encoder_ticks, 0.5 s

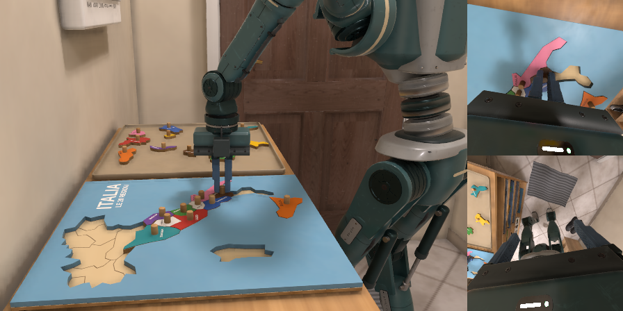R joints 96 34 -61 118 -69 115 -90, 332 -120 331, 0 0 -100, 0 -100 0, 110. L joints 53 130 -107 118 -89 39 129, 73 552 32, -1 1 -100, -58 -81 0, 10. Torso joints 443. Base. Camera -607 1014 375, 77 -55 -32, -59 -81 0
3138,2436,1353,3395,1264,3359,1027,110,2648,3524,827,3395,1033,2488,3514,10,443,0,0,2048

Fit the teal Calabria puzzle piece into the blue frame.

3137,2437,1353,3395,1264,3359,1027,110,2646,3533,837,3400,1041,2495,3508,25,443,0,0,2048
